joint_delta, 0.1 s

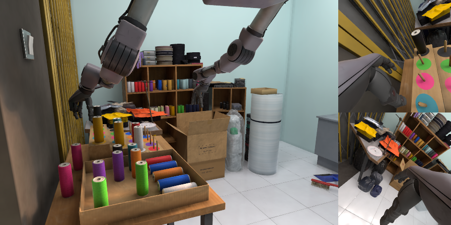R joints 27 -14 48 -22 -40 15, 624 -129 184, 0 0 -100, 100 0 0, 96, tips 15 -12 123, 26 105 124, 5 106 125, -16 106 122, -40 102 103. L joints -4 28 84 3 -51 44, 440 522 202, 0 0 -100, -81 -59 0, 75, tips 15 -2 124, 25 -92 126, 5 -92 125, -11 -40 66, -27 -38 59. Torso joints 732. Base. Camera -616 455 420, 93 -30 -20, -31 -95 -2

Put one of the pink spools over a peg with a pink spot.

R500500500499500500500 L421538507534575510501t500500500i500500500m500500500r500500500l500500500 B500500500
